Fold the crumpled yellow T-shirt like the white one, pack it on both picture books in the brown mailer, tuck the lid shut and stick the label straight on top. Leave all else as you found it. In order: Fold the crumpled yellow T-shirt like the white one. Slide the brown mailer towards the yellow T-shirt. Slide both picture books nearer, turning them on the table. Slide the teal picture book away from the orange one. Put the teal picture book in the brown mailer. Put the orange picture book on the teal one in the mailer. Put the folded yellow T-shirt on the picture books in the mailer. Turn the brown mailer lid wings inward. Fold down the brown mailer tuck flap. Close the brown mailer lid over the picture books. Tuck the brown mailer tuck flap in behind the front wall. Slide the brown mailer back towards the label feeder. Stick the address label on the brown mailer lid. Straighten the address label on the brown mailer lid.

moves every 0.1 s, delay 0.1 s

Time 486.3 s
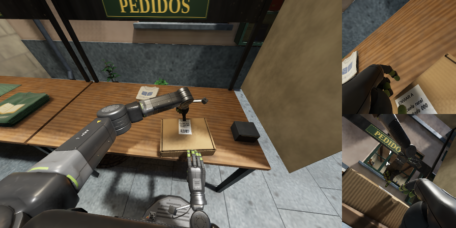C546 R521647305499555584500416555096t515488623i522606624m504606625r487606621l472604603e581628203 L518635371499598483493483402036t516483606i521408622m506456574r490460566l478461559e447579318

Li500496500
Li499506502
Li500496500
hold
Li501492499
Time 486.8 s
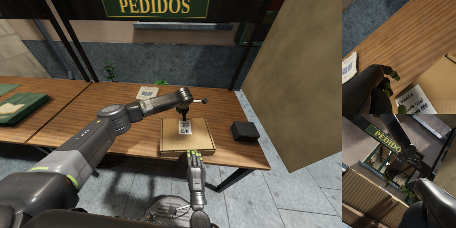C546 R521647305499555584500416555096t515488623i522606624m504606625r487607621l472604602e581628203 L518635371499598483493483402036t516483606i521407624m506456574r490460566l478461559e447579318

Li501494499
hold
Li500496500
Li500497500
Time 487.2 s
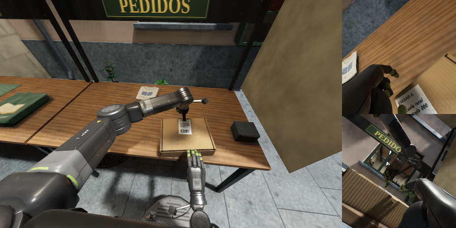C546 R521647305499555584500416555096t515488623i522606624m504606625r487607621l472604602e581628203 L518635371499598483493483402041t516483606i522397623m506456574r490460566l478461559e447579318

Li500497500
Li500496499
Li500496499
Li500496499
Li500496499
Rt500501500i499495501m500498500r500498500l500499501 Li500496499
R499500501t500507501i499490501m500493500r500492500l500495503 Li500496498
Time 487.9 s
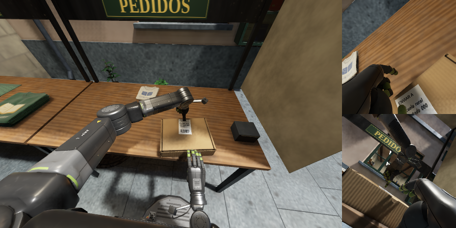C546 R521647305499555584500416555096t515488623i522606624m504606625r487607621l472604602e581628203 L518635371499598483493483402045t516483606i522388621m506456574r490460566l478461559e447579318

R498500502t500511501i500485501m500488500r500487500l500492504 Li500495498
R498501505t500515501i500488500m500488500r500487500l501492504
R498502506t500513500i500489500m500488500r500487500l501491504
R498502507t500512500i500489500m500488500r500487500l501492503
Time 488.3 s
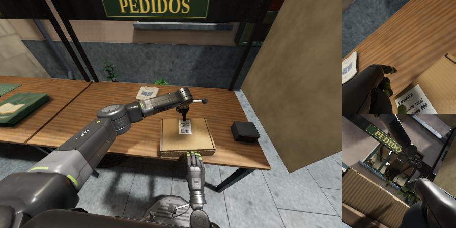C546 R521647307499555584500416555076t515501624i521590625m504594625r488593621l472596607e581628203 L518635371499598483493483402048t516483606i522382619m506456574r490460566l478461559e447579318

R497502507t500513500i500488500m500488500r500488500l500490502
R498501508t500513500i500488500m500488500r500488500l500489501
R498502508t500511500i500488500m500488500r500488500l500489500
R499502507t500510500i500488500m500488500r500488500l500489500
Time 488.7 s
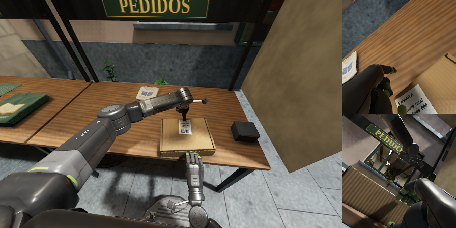C546 R520648309499555584500416555046t515516624i521575626m504579625r488578621l473582610e579629205 L518635371499598483493483402048t516483606i522382619m506456574r490460566l478461559e447579318

R499501506t500509500i500494500m500488500r500490500l500489500
R500500505t500509500i500495500m500495500r500495500l500490500
R500500504t500503500m500495500r500497500l500496500
Rt500503500l500497500
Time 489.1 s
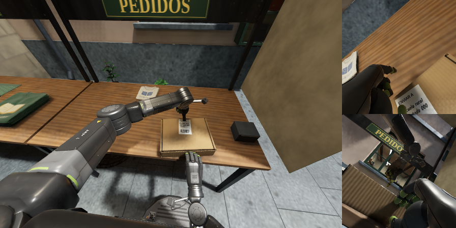C546 R520649312499555584500416555025t515527624i521566626m504567626r488567621l473569609e579630207 L518635371499598483493482402048t516483606i522382619m506456574r490460566l478461559e447579317

Rt500503499i500497499m500497499
Rt501509498i500495499m500496499
Rt500501500i500501500m500499500
Ri500502501
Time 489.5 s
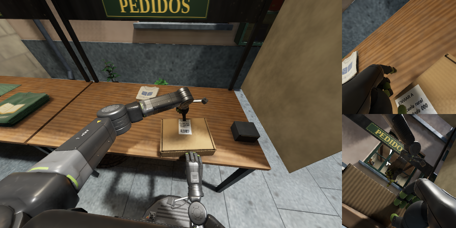C546 R520649312499555584500416555016t515532623i521562625m504563625r488566621l472568610e578630207 L518635371499598483493482402048t516483606i522382619m506456574r490460566l478461559e447579317

R499499500
R499499501i500501500m500501500 L500500502
R499499502 L500501503e503496501
R498499504 L500503504
R498500506500501500500 L500504503
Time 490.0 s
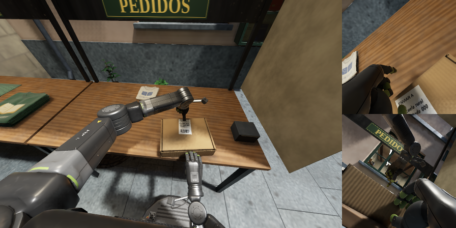C546 R520649313499555584500416555020t515529624i521564625m504564625r488566621l472568610e578630207 L518635372499598482494482402048t516483606i522382619m506456574r490460566l478461559e447579318

R497500507 L499506502
R497500507 L499505501
R496499507500501499500i500502500 L500505500
R496499507500502499500i500502501m499501501 L500504500
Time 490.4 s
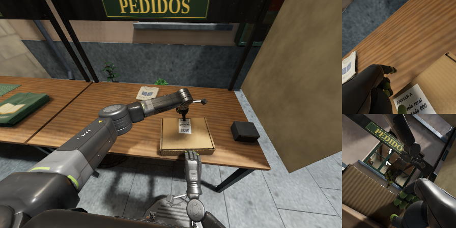C546 R519649315499555584501416555019t515529624i521564625m504564625r488566621l472568610e576631209 L518638373499598482494482402048t516483606i522382619m506456574r490460566l478461559e448579318

R495499507500502500500m499502501 L500504500
R495499507i500503501 L499504500
R494499507500501500500 L500505499
R494499507500502500500i501503500 L500505500
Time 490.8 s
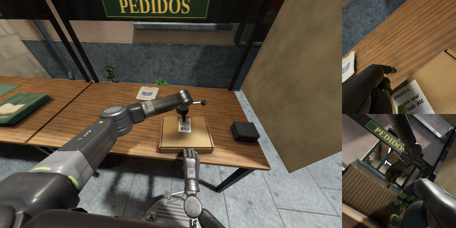C546 R517649317501555584501416555020t515529624i521564625m503564625r488566621l472568610e573632210 L518639373499598483493483402048t516483606i522382619m506456574r490460566l478461559e448580317

R494499507 L500505500
R494499507m501502500 L499504500
R495499507500501500500 L499504500
R495499506i500502501
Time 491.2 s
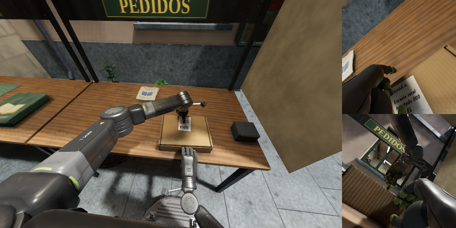C546 R515649320503555584502416555020t515529624i521565625m504564625r488566621l472568610e570633212 L518641373499598482494482402048t516483606i522382619m506456574r490460566l478461559e449581317

R496499504500501500500m500502501 L500502500
R497499503 L500501500
hold
R500500501i500501500
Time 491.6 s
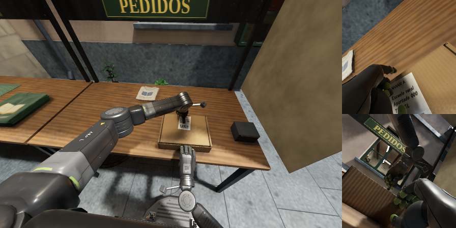C546 R514649321504555584503416554021t515529624i521565626m504565625r488566621l472568610e567634213 L519643373499598482493482402048t516483606i522382619m506456574r490460566l478461559e449582317

Rm500501501
hold
Ri499501500 L500499500
L500499499
Ri499500500 L500499496
L500500494
Rm500501500 L500500493
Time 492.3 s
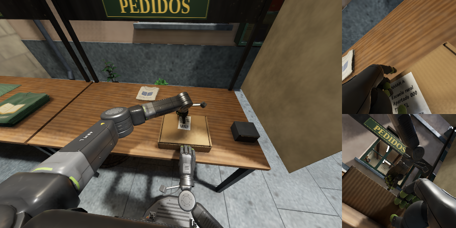C546 R514649321504554584503416554021t515529624i520566625m504565626r488566621l472568610e567634213 L518643373499598483494483402048t516483606i522382619m506456574r490460566l478461559e449582317

Ri501499500 L500500494
L500500494
L499500494
L499500494
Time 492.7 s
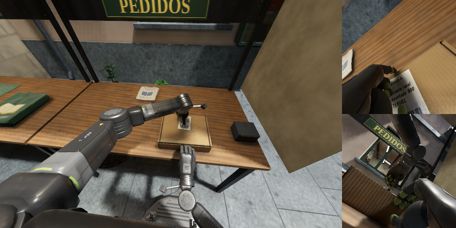C546 R514649321504554584503416554020t515529624i521565625m504565625r488566621l472568610e567634213 L519643370499598483493483402048t516483606i522382619m506456574r490460566l478461559e448583316

L500500494i501501500
Rm499502501 L500500493
L500500492
L500501491i501501501
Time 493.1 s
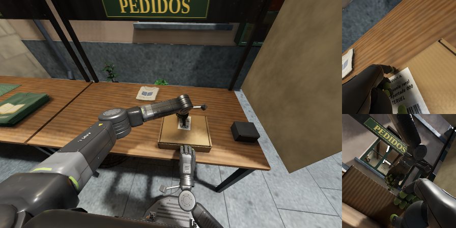C546 R514649321504555584503416554020t515529624i521564625m504564625r488566621l472568610e567634213 L518643369499599483494483402049t516483606i523380617m506456574r490460566l478461559e446583316

L500501491
L500501491i500501500
L500500493i499505503
Rm500503501 Li499507504
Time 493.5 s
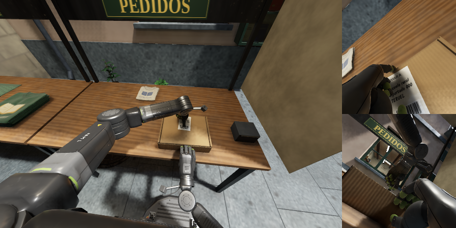C546 R514649321504555584503416554020t515529624i521564625m503564625r488566621l472568610e568634213 L518643367499599483494483402051t516483606i523376615m506456574r490460566l478461559e445584316

hold
Ri500501500m501504501
hold
L501499497
Rm500504502 L501497500
L501494502
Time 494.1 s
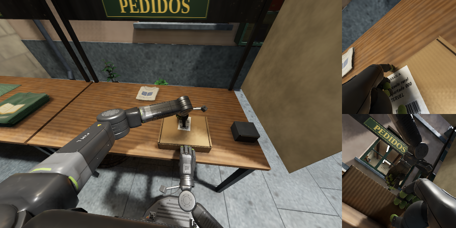C546 R514649321504555584503416554020t515529624i521564625m504564625r488566621l472568610e567634213 L518643366499598483494483402052t516483606i523376615m506456574r490460566l478461559e445584316

L500490504
L500487503
Rm500504502 L500485500
L501485496i499503501
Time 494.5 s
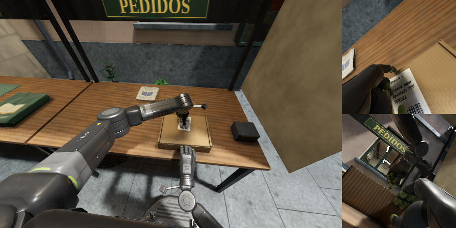C546 R514649321504555584503416554020t515529624i521565625m504564625r488566621l472568610e567634213 L518640368499598482494482402048t516483606i522382618m506456574r490460566l478461559e445582317

L500489493
Rm500504501 L500494491e496496502
L499499490
L499501490
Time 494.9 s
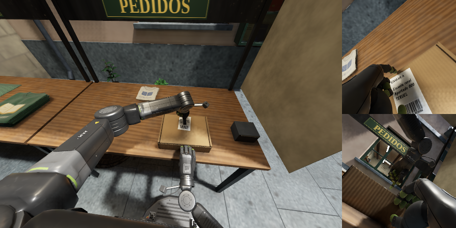C546 R514649321504555584503416554020t515529624i521565625m504564626r488566621l472568610e567634213 L519636365499598483494483402047t516483606i522384619m506456574r490460566l478461559e444581317

L499502491
L499503494
L499503496
Rm500505501 L499504498
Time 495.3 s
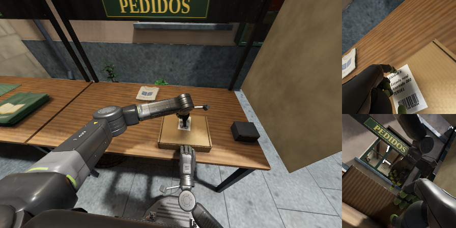C546 R514649321504555584503416554020t515529624i521565625m504564625r488566621l472568610e567634213 L518637362499598483493483402047t516483606i522384619m506456574r490460566l478461559e443581317

L499505499
L500506499
L500506500
Rm499505502 L500505500
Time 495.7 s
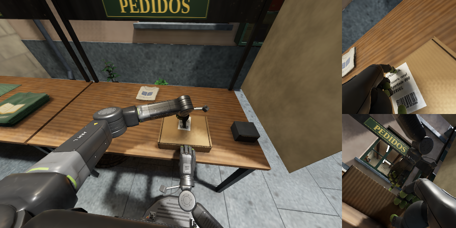C546 R514649321504555584503416555021t515529624i521565625m504565625r488566621l472568610e567634213 L518639361499598483493483402047t516483606i521384619m506456574r490460566l478461559e442582317

L500506500
hold
Rm500503501
L499505500
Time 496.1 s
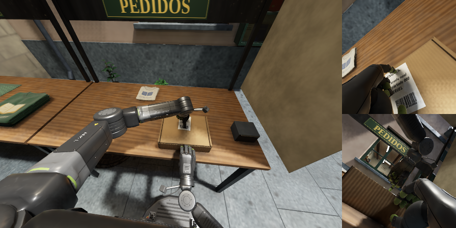C546 R514649322504554584503416554021t515529624i521565625m503566626r488566621l472568610e568634214 L519639362500599484493484401047t516483606i521384619m506456574r490460566l478461559e443583317

L498505498
L498505495
L497505491
Rm500503501 L497504488
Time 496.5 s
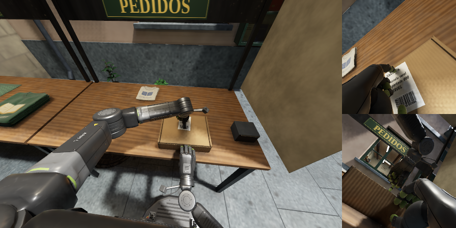C546 R514649322504554584503416554021t515529624i521565625m504565625r488566621l472568610e567634214 L518639361500599485493485401049t516483606i521381617m506456574r490460566l478461559e442583317

L498503486
L498503485i500505503
L498503486
Rm500503501 L497503486
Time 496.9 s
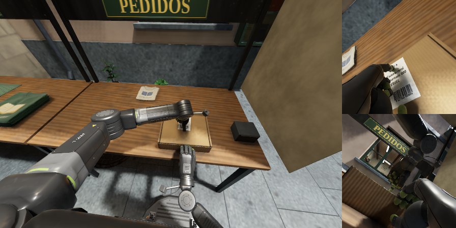C546 R514649321504554584503416554021t515529624i521565625m504565625r488566621l472568610e567634213 L518640356500599484493484401050t516483606i522378616m506456574r490460566l478461559e440584316

L497503486i499506503
L497503487
L498503488e497499500
L498503490
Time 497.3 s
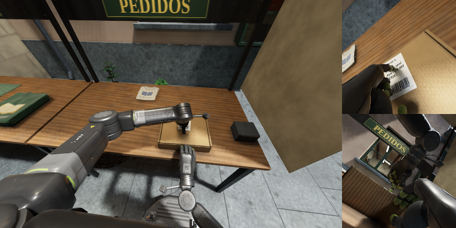C546 R514649321504554584503416554021t515529624i521565625m504565625r488566621l472568610e567634213 L517640352500599484493484401050t516483606i522378616m506456574r490460566l478461559e438585316

Rm501502502 L498502492
L498502494
hold
Rm500503501
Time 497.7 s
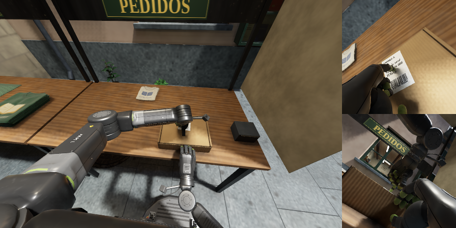C546 R514649321504554584503416554020t515529624i521565625m505564626r488566621l472568610e567634213 L516640349500599484493484401050t516483606i521378616m506456574r490460566l478461559e437585316

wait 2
L499502499498502501500
L498502498498504501500
L496502498497506501500
L494502498497508500500
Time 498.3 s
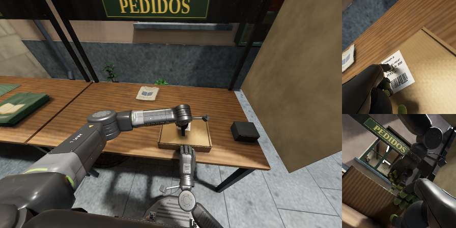C546 R514649321504554584503416554020t515529624i521565625m504564626r488566621l472568610e567634213 L516640349499599484491484402050t516483606i521378616m506456574r490460566l478461559e436585316

Rm499504501 L494501497497510500500i499506503
L493501496498510501500
L493501495498510501500
L493502495497510501500
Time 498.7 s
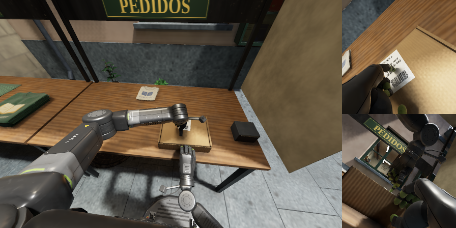C546 R514649321504554584503416554021t515529624i521565625m504565625r488566621l472568610e568634213 L514640348496598483479483404050t516483606i520379616m506456574r490460566l478461559e433584315

L494502494497510501500
L494502493497510501500
L494502492498510501500
L493503492498510501500
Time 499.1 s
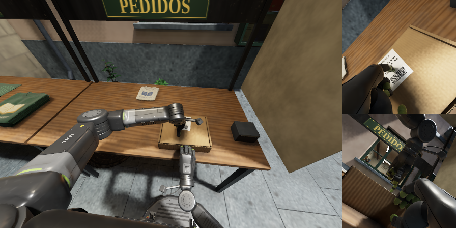C546 R514649321504554584503416554021t515529624i521565625m504565625r488566621l472568610e568634213 L511639346494598482467481407050t516483606i520378616m506456574r490460566l478461559e429583315

Rm500503501 L493503491498510501500
L492503489497510501500i500506503
L492503486498509501500
L492503485498508501500
